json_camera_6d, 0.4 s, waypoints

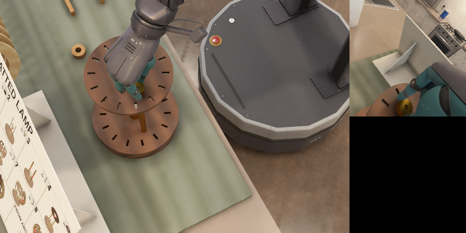R -69 -55 1109, 5 41 91, -69 67 -27, 0, tips 4 35 123, 26 60 122, 6 35 81, -8 31 75, -18 32 65. Base. Camera 2163, -1 -41 -91
{"arm": {"position": [-0.069, -0.055, 1.109], "rotation": [0.723, 0.614, -0.316, -0.689, 0.674, -0.266], "gripper": 0.000, "thumb": [0.004, 0.035, 0.123], "index": [0.026, 0.060, 0.122], "middle": [0.006, 0.035, 0.081], "ring": [-0.008, 0.031, 0.075], "little": [-0.018, 0.032, 0.065]}, "base": [0.000, 0.000, 0.000]}

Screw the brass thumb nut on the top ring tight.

{"arm": {"position": [-0.069, -0.055, 1.109], "rotation": [0.723, 0.614, -0.317, -0.689, 0.674, -0.266], "gripper": 0.001, "thumb": [0.018, 0.046, 0.118], "index": [0.018, 0.051, 0.120], "middle": [0.006, 0.035, 0.080], "ring": [-0.008, 0.031, 0.075], "little": [-0.018, 0.032, 0.065]}, "base": [0.000, 0.000, 0.000]}
